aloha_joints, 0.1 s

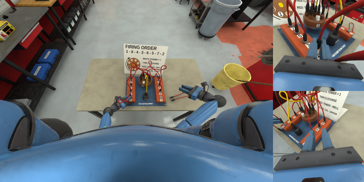R joints 53 -1 114 67 -105 109, 431 -349 221, 66 61 -45, 68 -73 0, 23. L joints -2 -26 107 78 -42 92, 414 57 103, 69 -68 -25, -70 -71 0, 14. Torso joints 806. Base. Head 0 63. Camera 93 0 832, 45 0 -89, 0 -100 0
[-0.038, -0.457, 1.863, 1.368, -0.731, 1.608, 0.15, 0.919, -0.011, 1.995, 1.174, -1.833, 1.906, 0.25, 0.806, 0.000, 0.000, 0.000, 0.000, 1.099]

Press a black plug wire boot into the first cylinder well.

[-0.038, -0.457, 1.863, 1.368, -0.731, 1.608, 0.00, 0.919, -0.011, 1.995, 1.174, -1.833, 1.906, 0.25, 0.806, 0.000, 0.000, 0.000, 0.000, 1.099]
